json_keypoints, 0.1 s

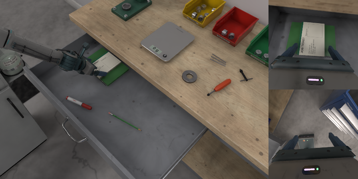R 725 -239 337, 0 0 -100, 0 -100 0, 110. L 297 720 48, 46 46 -76, 71 -71 0, 110. Camera 480 -46 993, 0 56 -83, 100 0 0
{"right": {"points": [725.3, -238.4, 456.9, 725.3, -173.5, 336.8, 725.2, -303.5, 337.0]}, "left": {"points": [242.1, 665.1, 139.2, 342.8, 674.0, 47.5, 250.9, 766.0, 47.7]}}

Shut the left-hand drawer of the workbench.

{"right": {"points": [724.9, -239.0, 457.0, 725.1, -174.0, 337.0, 725.0, -304.0, 337.0]}, "left": {"points": [238.4, 617.9, 171.8, 327.1, 642.8, 82.6, 263.4, 706.4, 82.5]}}
